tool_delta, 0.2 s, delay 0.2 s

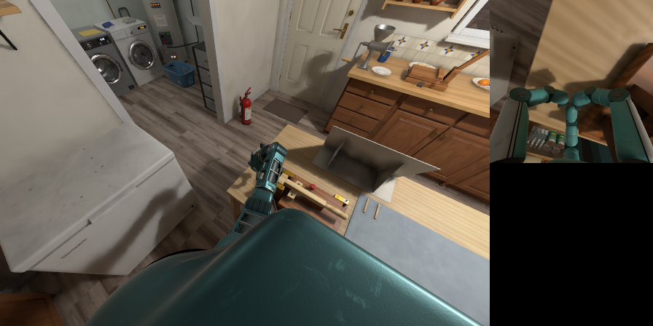R 72 734 466, 0 100 0, 77 0 -64, 9, tips 0 -14 136, 9 5 134, -13 7 136. Base. Head -53 54. Camera 791, 0 81 59, 100 0 0

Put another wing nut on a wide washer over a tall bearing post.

R504507463500500500491t500503499i499500500m505498497 B500500500
